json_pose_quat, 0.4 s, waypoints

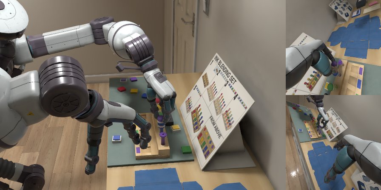R 499 -637 291, 0 0 -100, 87 50 0, 119, tips 21 -14 152, 30 130 154, 6 130 155. L 703 -298 150, 1 -2 -100, -56 83 -2, 9, tips 21 -36 153, 24 -77 155, 9 -55 79. Base. Camera 443 -1235 763, 18 86 -48, 98 -22 -3
{"right": {"position": [0.499, -0.637, 0.291], "rotation": [0.000, -0.501, -0.866, 0.002], "gripper": 0.119, "thumb": [0.021, -0.014, 0.152], "index": [0.030, 0.130, 0.154], "middle": [0.006, 0.130, 0.155]}, "left": {"position": [0.703, -0.298, 0.150], "rotation": [0.002, -0.292, 0.956, -0.009], "gripper": 0.009, "thumb": [0.021, -0.036, 0.153], "index": [0.024, -0.077, 0.155], "middle": [0.009, -0.055, 0.079]}, "base": [0.000, 0.000, 0.000]}

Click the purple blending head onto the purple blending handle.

{"right": {"rotation": [0.000, -0.505, -0.863, 0.000], "thumb": [0.021, -0.013, 0.152]}, "left": {"position": [0.701, -0.326, 0.129], "rotation": [0.008, -0.293, 0.956, -0.009], "gripper": 0.000, "thumb": [0.022, -0.048, 0.150], "index": [0.025, -0.065, 0.151]}}
